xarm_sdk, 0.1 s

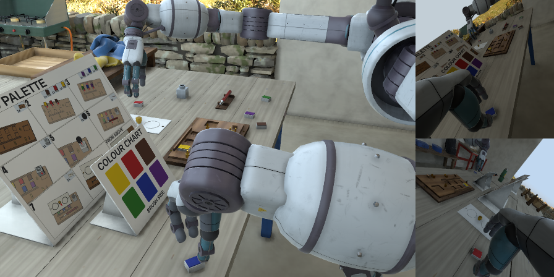R 920 14 75, 0 0 -100, -17 99 0, 81, tips 21 7 153, 30 109 155, 6 108 154. L 487 656 61, 0 0 -100, -70 71 0, 39, tips 21 -28 153, 30 -88 154, 5 -88 154. Base. Camera 315 1128 540, 26 -84 -48, -95 -30 -1
right.set_servo_cartesian([919.8, 13.6, 75.4, -179.9, 0.0, -170.4])
right.set_gripper_position(580)
right.move_thumb(21.3, 6.8, 153.4)
right.move_index(29.5, 108.8, 154.8)
right.move_middle(6.0, 108.0, 154.4)
left.set_servo_cartesian([486.5, 655.9, 61.1, 179.8, 0.1, -135.3])
left.set_gripper_position(282)
left.move_thumb(20.8, -28.2, 153.2)
left.move_index(30.2, -87.9, 154.4)
left.move_middle(5.3, -88.2, 154.3)
base.move(0.0, 0.0, 0.0)

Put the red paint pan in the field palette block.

right.set_servo_cartesian([920.1, 12.7, 65.4, -179.9, -0.1, -170.4])
right.set_gripper_position(526)
right.move_thumb(21.3, 10.8, 153.4)
right.move_index(29.5, 104.8, 154.8)
right.move_middle(6.0, 103.0, 154.4)
left.set_servo_cartesian([486.4, 656.0, 61.1, 179.8, 0.1, -135.3])
left.set_gripper_position(284)
left.move_thumb(21.0, -28.8, 153.3)
left.move_index(30.2, -88.0, 154.4)
left.move_middle(5.3, -88.3, 154.2)
